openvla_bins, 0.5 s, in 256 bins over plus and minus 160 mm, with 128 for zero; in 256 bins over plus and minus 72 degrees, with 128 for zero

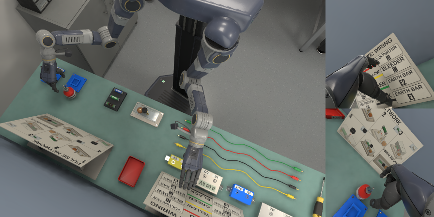R -520 -128 1152, 2 33 94, -22 92 -32, 47, tips 15 5 124, 15 89 125, 7 44 74, -10 41 66, -22 40 60. L 90 271 947, -11 75 65, 23 -62 75, 96, tips 15 12 123, 21 -106 124, 4 -106 125, -13 -107 122, -28 -104 102. Base. Camera 1181, -2 -34 -94

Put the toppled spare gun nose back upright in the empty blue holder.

128 128 128 128 128 128 232 128 115 127 134 139 128 127 171 170 128 128 128 128 128 128 128 128 128 128 128 128 255 128 128 128 128 128 128 128 128 128 128 128 128 128 128 128 128 128 128
